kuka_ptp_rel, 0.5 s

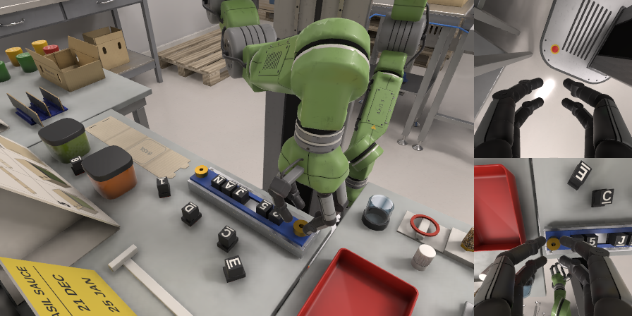R joints -40 17 39 58 62 -150 -152, 466 124 929, 0 0 -100, -28 -96 0, 20, tips 19 -18 147, 18 18 146, -18 18 146, -18 -18 146. L joints -4 -58 42 65 15 -56 40, 127 195 577, 0 0 -100, -93 -36 0, 30, tips 18 23 147, 18 -23 146, -18 -23 146, -18 23 146. Torso joints 733. Base. Camera 802 169 1317, -70 -34 -64, -41 91 -3

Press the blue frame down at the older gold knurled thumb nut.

R: PTP_REL {A1 -0.06, A2 0.48, A3 -3.32, A4 1.40, A5 -2.78, A6 3.39, A7 -2.72}
R: GRIP(20.6)
L: PTP_REL {A1 0.07, A2 0.00, A3 -0.01, A4 0.00, A5 0.00, A6 0.00, A7 -0.07}
L: GRIP(30.5)
